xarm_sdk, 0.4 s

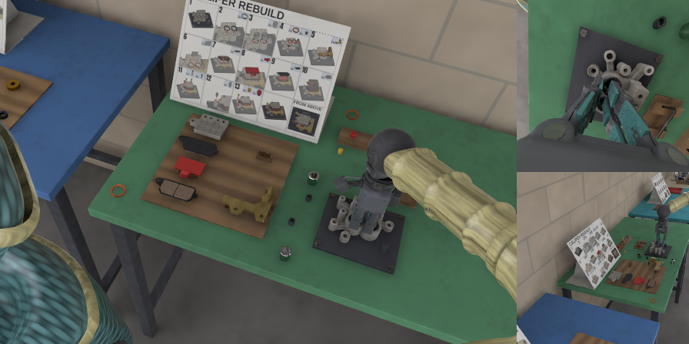R 652 -340 66, 0 -1 -100, 99 15 0, 12. Base. Camera -6 -359 971, 57 24 -78, 46 -88 7
arm.set_servo_cartesian([651.5, -339.7, 65.6, -179.9, 0.3, 98.6])
arm.set_gripper_position(93)
base.move(0.0, 0.0, 0.0)

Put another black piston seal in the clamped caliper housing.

arm.set_servo_cartesian([651.8, -340.3, 66.0, -179.9, 0.3, 98.6])
arm.set_gripper_position(16)
base.move(0.1, 0.0, 0.0)
